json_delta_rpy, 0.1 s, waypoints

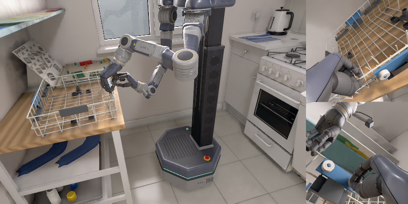R 494 58 908, 100 7 0, 0 0 100, 0, tips 14 39 124, 22 52 123, 6 56 124, -10 41 61, -21 40 55. L 515 197 935, 0 0 -100, -100 -6 0, 0, tips 16 -41 123, 23 -54 126, 1 -53 126, -13 -54 122, -27 -49 109. Base. Camera 496 1066 1328, -18 -85 -50, -97 24 -6

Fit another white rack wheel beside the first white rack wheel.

{"right": {"position": {"x": -4.2, "y": 0.5, "z": 0.7}, "rotation": {"roll": 0.0, "pitch": 0.1, "yaw": -0.1}, "thumb": {"thumb_x": 2.1, "thumb_y": 13.0, "thumb_z": -4.9}, "index": {"index_x": 0.1, "index_y": -1.5, "index_z": -0.4}, "middle": {"middle_x": -0.5, "middle_y": -5.7, "middle_z": -2.2}, "ring": {"ring_x": 0.0, "ring_y": 0.0, "ring_z": -2.1}, "little": {"little_x": 0.2, "little_y": -0.2, "little_z": -0.4}}, "left": {"position": {"x": -3.8, "y": 0.8, "z": 1.9}, "rotation": {"roll": 0.2, "pitch": 0.2, "yaw": 0.8}, "thumb": {"thumb_x": 0.4, "thumb_y": -19.0, "thumb_z": -8.2}, "index": {"index_x": -3.6, "index_y": 19.5, "index_z": -9.0}, "middle": {"middle_x": 3.9, "middle_y": 13.2, "middle_z": -7.6}, "ring": {"ring_x": 0.9, "ring_y": 5.0, "ring_z": -1.9}, "little": {"little_x": 0.1, "little_y": 0.0, "little_z": 0.0}}, "base": {"forward": 0.0, "left": -0.2, "turn_left": 0.0}}
